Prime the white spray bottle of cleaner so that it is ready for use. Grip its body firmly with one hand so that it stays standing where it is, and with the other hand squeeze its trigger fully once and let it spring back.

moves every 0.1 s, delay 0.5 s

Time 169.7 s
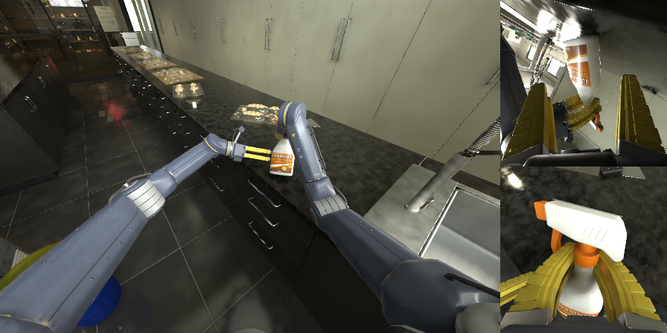C541 R540607432509573568599501485018e562620332 L517620408596527509476557579110e422598325

L510502501
L519505502
L529507502
L533508503499500500500
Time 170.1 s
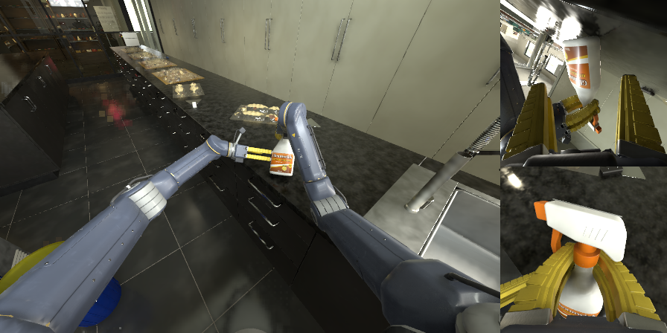C541 R540607432509573568599501485018e563620332 L517620408596526510476558578110e422598325

L534509504
L531508504
L524506503
L518504502500499500460
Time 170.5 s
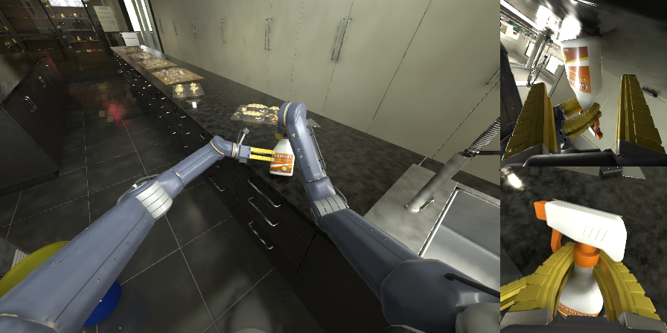C541 R540607432509573568599501485018e563620332 L524622409596526510476558578110e430598326

L511503502500499500460
L506502501500500501460
L502500500500500501460
L500500500500500500460
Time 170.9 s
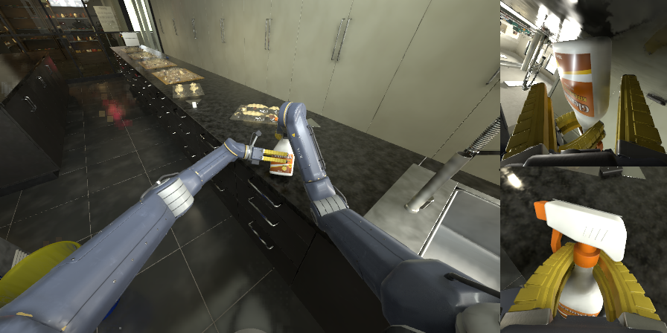C541 R540607432509573568599501485018e562620332 L537625410596526509477558578110e445596327

L500501500500500500460
L500501501500500500490
L499501501500499500490
L499501501500499500490
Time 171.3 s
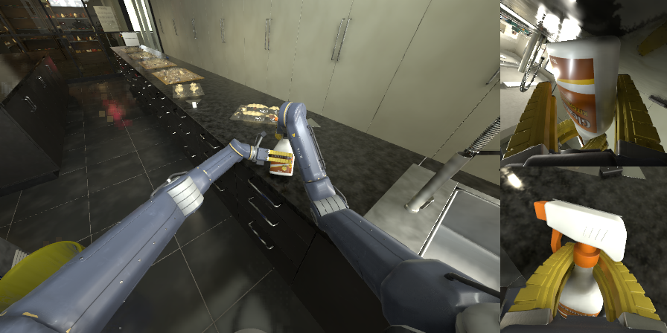C541 R540607432509573568599501485018e562620332 L540626411596527509476558578086e449595327

L498501501500500500490
hold
hold
L498502502500499501490
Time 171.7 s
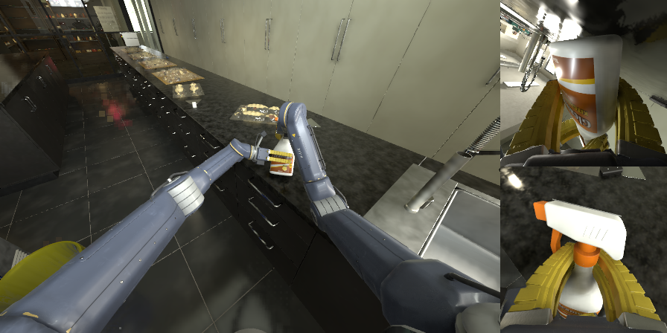C541 R541607432509573568599501485018e562620332 L541625410596526509477558578072e449595327

L498502502500499501490
L497503502500499501490
L497502502501499501490
L497502503500499501490
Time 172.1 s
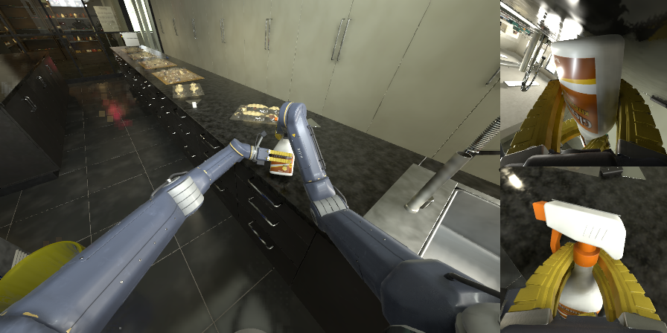C541 R541607432509573568599501485018e562620332 L541625410596526509477559578068e450595327

L497503503500499501490
hold
hold
R500498497498500499515 L497501502
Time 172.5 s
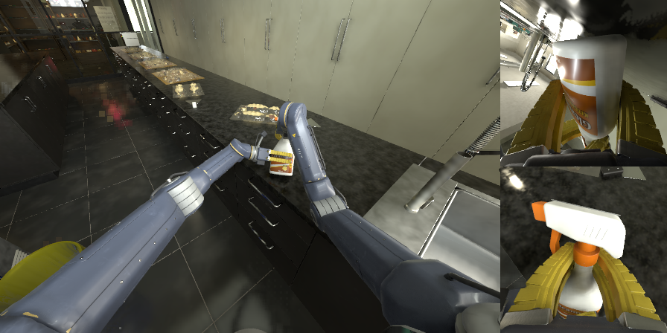C541 R540607432509572568599502486019e562620332 L541625410596526509477559578063e450595327

R500497495498501499512 L498501501500500500500
R499496493 L499500501
R499494491499500500518
R499493491 L499499501500499500490
R499493492498500500509 L500499501500500500490
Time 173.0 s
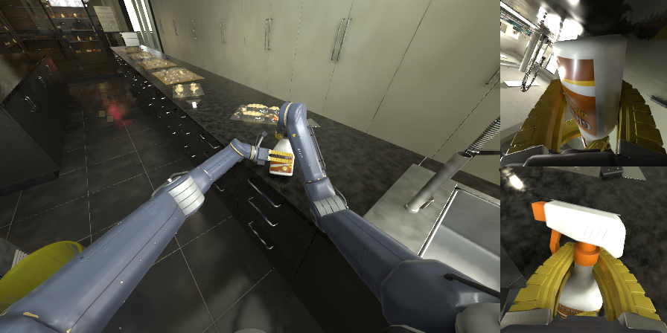C541 R540607432509572568599502486019e562620332 L541625410596526509477559578062e450595327

R499492492 L499500501499500500490
R499490492499500500509 L499500501499500500490
R499488490 L499501500499499500490
R498485489500500500528 L499501500499499500490
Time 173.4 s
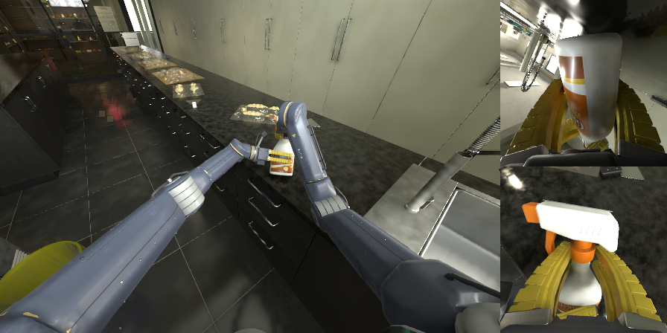C541 R540606430509572569599502486034e564620331 L541625410596526508478558578058e450595327

R498481488 L497502500497500500490
R499478488500500501540 L498503499496500499500
R499479489501500502536
R498482490 L500506497495500499490
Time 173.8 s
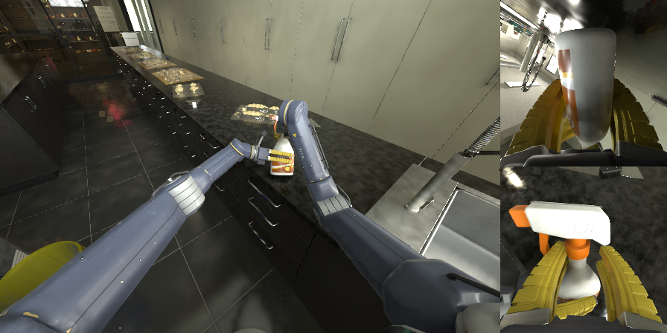C541 R540603427509573567599501486051e566619332 L542625410596526509478557579055e450595327

R497486494 L501507497495501499490
R497488497 L503507496496501498490
L504506496496501498490
L503506496497500499490
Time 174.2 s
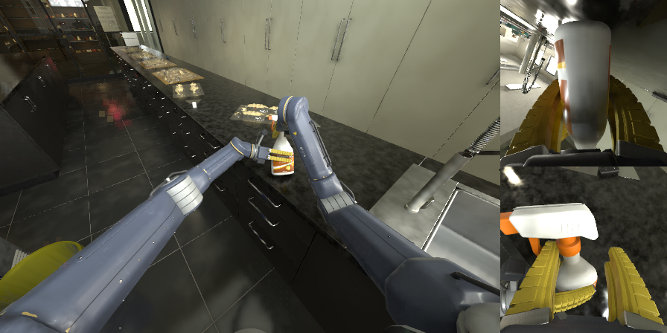C541 R539599422511574566599498485090e570616334 L541623411596527510476555580055e448594328

L503506496497500499490
hold
L503505496497501498500
hold
